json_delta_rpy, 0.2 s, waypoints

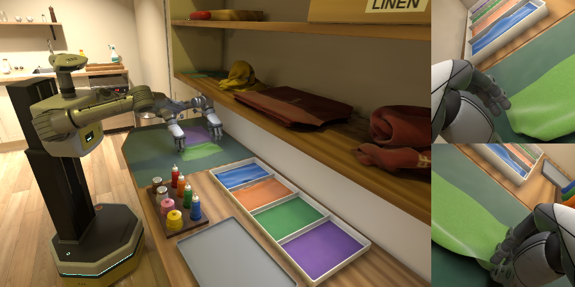R 572 103 28, 3 -4 -100, 58 -81 5, 0, tips 18 45 134, 25 60 136, 7 58 135, -11 47 60. L 763 205 57, 4 -4 -100, -59 81 -5, 44, tips 14 -21 134, 26 -81 135, 7 -81 135, -11 -43 71. Base. Camera 796 -1111 699, -2 89 -46, 100 3 2

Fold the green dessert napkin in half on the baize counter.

{"right": {"position": {"x": 0.1, "y": 0.0, "z": -0.3}, "thumb": {"thumb_x": 1.0, "thumb_y": 14.7, "thumb_z": -5.1}, "index": {"index_x": -1.9, "index_y": -8.9, "index_z": -3.3}, "middle": {"middle_x": -0.6, "middle_y": -7.0, "middle_z": -3.5}, "ring": {"ring_x": 0.0, "ring_y": -0.8, "ring_z": 0.5}}, "left": {"position": {"x": 7.0, "y": -5.5, "z": 10.6}, "thumb": {"thumb_x": 0.0, "thumb_y": -0.1, "thumb_z": 0.0}, "index": {"index_x": -0.6, "index_y": -0.1, "index_z": -0.7}, "middle": {"middle_x": -0.1, "middle_y": 0.0, "middle_z": -0.1}, "ring": {"ring_x": 0.0, "ring_y": 0.0, "ring_z": -0.6}}}
